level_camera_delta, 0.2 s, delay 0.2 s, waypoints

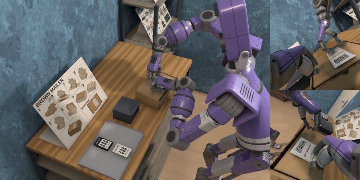R 130 1151 1353, 17 98 10, -59 18 -79, 29, tips 15 25 124, 21 69 125, 4 69 125, -12 69 122. L 124 1135 1222, -36 91 22, 76 42 -49, 10, tips 15 -34 124, 21 -59 125, 4 -59 125, -12 -60 122. Base. Camera 2067, 0 68 73, 100 0 0

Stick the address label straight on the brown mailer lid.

R500506500500499498507t500500500i500500500m499516504r500500500 L485512488498500500501t499499499i500502500m500501500r500500500 B500501500
